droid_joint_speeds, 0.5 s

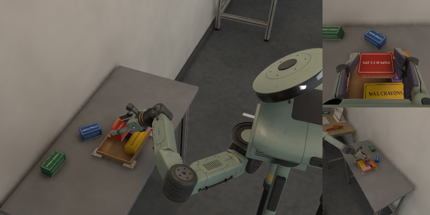R joints -64 108 84 132 125 62 -78, 766 -52 121, 80 -10 -60, -13 -99 -1, 76. Torso joints 612. Camera 203 1093 1404, 23 -70 -68, -95 -31 0

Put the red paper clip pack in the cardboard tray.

[-0.08, -0.05, 0.06, 0.07, 0.10, 0.00, -0.05, 0.44, 0.003]
